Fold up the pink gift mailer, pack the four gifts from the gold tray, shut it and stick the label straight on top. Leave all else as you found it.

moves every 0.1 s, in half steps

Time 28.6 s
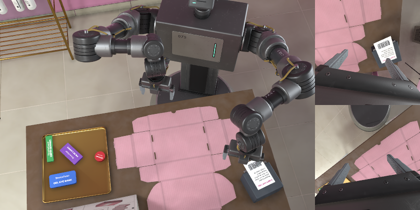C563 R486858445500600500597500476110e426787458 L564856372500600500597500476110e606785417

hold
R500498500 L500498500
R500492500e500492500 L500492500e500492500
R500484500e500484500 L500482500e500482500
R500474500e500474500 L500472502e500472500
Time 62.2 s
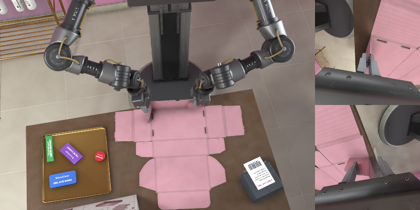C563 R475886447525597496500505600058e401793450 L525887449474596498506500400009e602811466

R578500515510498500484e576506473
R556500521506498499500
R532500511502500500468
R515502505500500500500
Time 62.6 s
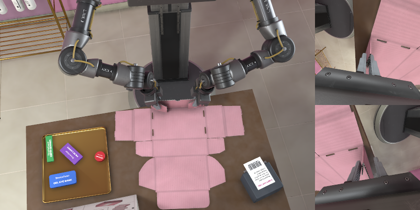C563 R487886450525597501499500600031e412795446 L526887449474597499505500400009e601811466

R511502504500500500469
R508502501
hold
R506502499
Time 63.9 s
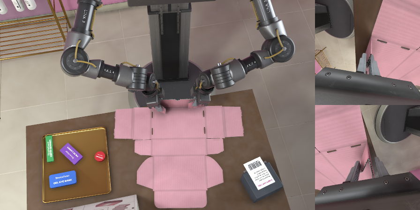C563 R488886447525597501498500600043e414794446 L526887449474597499505500400009e601811466

R498478488500500500496
R487456486500500498500
R474434480499500496485
R451434466497502492500
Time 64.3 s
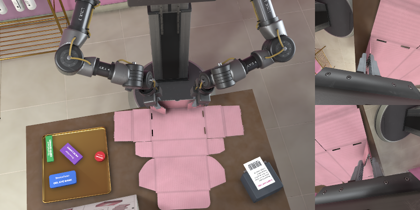C563 R485876445527596501498500600025e410789445 L525886449473596498506500400009e602811466

R433448453496504487483e408456522
R421466441495504485500
R422476434495502483490 L500502500500502502500
R427490427495502483500 L502500502501502506500
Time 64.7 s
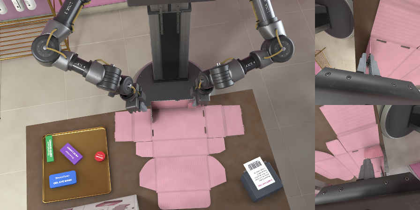C563 R471869433537593496501504600000e392782450 L525886449475597499505500400009e601811466

R432502424497502484500 L504498501500500512500
R442514421498502488500 L504498501501500516500
R449522416498502488500 L504496501501500516500
R456532412498502490500 L506496501501500516500
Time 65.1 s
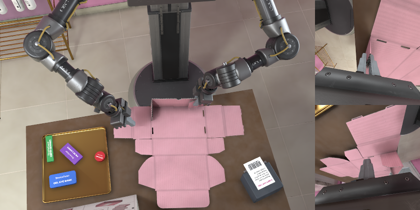C563 R459873417545589495502505600000e385783455 L526886450466594499505500400009e606812469

R461540417498502490500 L506496499500500514500
R474552429497500492500
R485564446497500494500 L502498500501500506500
R503576471e548542486 L500500500
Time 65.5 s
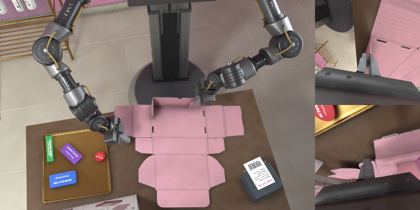C563 R455883404550587494502506600000e391788453 L527885449462592499505501400009e610812472

R519578491e549544489
R537556502
R549520502
R551478499499502504500
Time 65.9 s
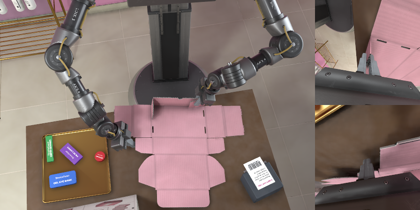C563 R462892403550587494503506600000e399795451 L527885449462592499505501400009e610812472

R547450500499502506500
R540438499498500511500
R535444502498500513500
R538450499498500514500
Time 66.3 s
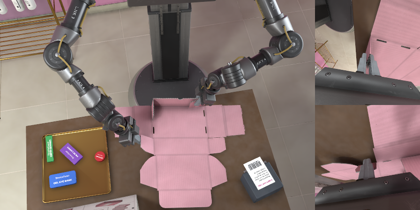C563 R469881403543590492503507600000e401789448 L527885449462592498506501400009e610812472

R546456498499500516500 L498500500500502502500
R555472499499500516500 L498502500500502498500
R559492502499502516500 L498504500501502494500
R557522500499502516500 L494506501500502490500
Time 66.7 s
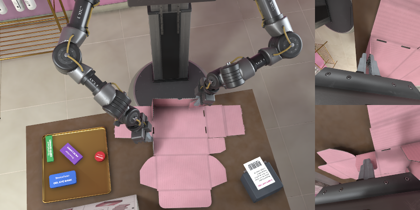C563 R479877403533594491503509600000e410785443 L527885449464593498506501400009e609812471

R553544499498500514500e584516483 L492506499502502486500
R546558498498500511500 L492506499502502486500
R543562501 L492506499500502488500
R533562504 L496506501
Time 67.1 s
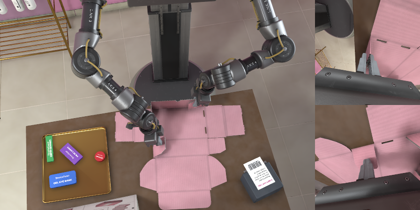C563 R488888403527596490502510599000e425790442 L525887449474597498506500400009e602811467

R525556506 L498504500500502498500
R515534504 L502504502
R506514501
hold
hold
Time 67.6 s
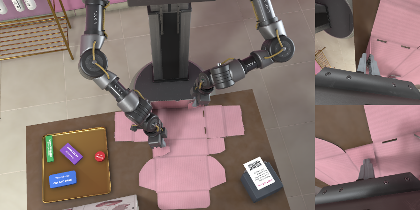C563 R491894404527596490502510599000e431795443 L525887449474597498505500400009e601811466

R490460504
R485420509502500500514
R489404528502498500509e447438485
R502422559506496501519
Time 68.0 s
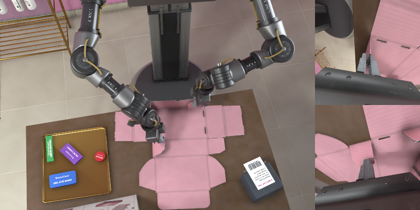C563 R489882406527596490502510600005e423788441 L525887449474597498505500400009e602811466

R513440585509496503500
R519450600511494504522
R525456607511494504500
R529460609509494505510
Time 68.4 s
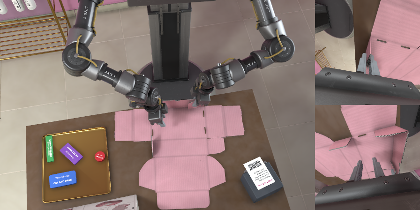C563 R492871424525597496499504600030e419783441 L525887449474597498505500400009e601811466

R530474613509496503500e517494495
R527496609507496503500
R526522589
R527544560
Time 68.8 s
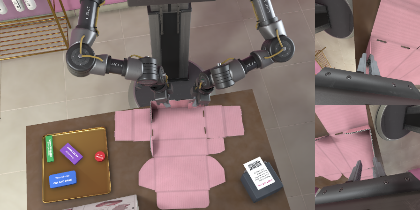C563 R497870445524597500496500600034e423784440 L525887449474597498505500400009e601811466

R524560530
R518568511
R517570503
R516564501
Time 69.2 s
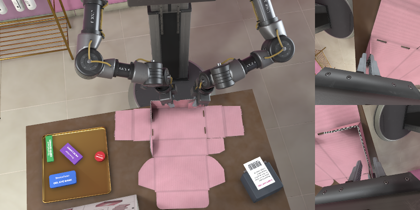C563 R502882449523597501496500600034e428794443 L526887449474597499505500400009e601811466

R510544500
R504518499
hold
R500500500500500500466
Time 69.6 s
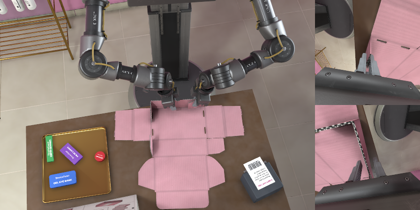C563 R503888449523597501496500600034e430798444 L526887449474597499505500400009e601811466

hold
hold
hold
R498498498
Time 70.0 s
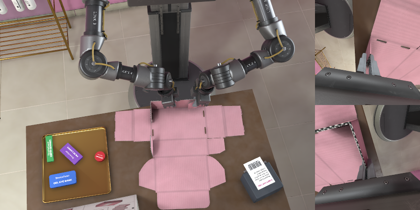C563 R503888449523597501496500600003e430798444 L526887449474597498506500400009e601811466

hold
hold
R500500498
R500500500
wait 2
L500504500502502500533
L500504498
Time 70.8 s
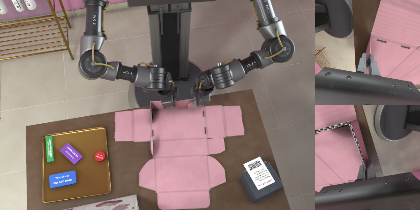C563 R503888449523597501496500600003e429798444 L525887449474597498505499400009e601811466

L501504494
L500498488
L500490486
L502476486e502480486
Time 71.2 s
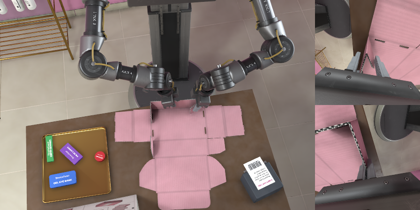C563 R503888449523597501496500600003e429798444 L525886447474597499505500400042e601811466

L514450485e518450475
L531428480498500502483e538424471
L551432467497500509500e563430491
L567452456496500513467
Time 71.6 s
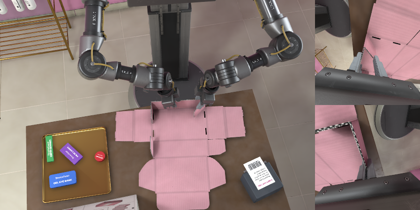C563 R503887448524597500498500600004e429798444 L530876444472596499504500400028e607800462

L580466437495498517500
R502500502500498498500 L584478433493500517488
R498496500501500494500 L579492427495498517500
R496490501502500487500 L570502425495498515500
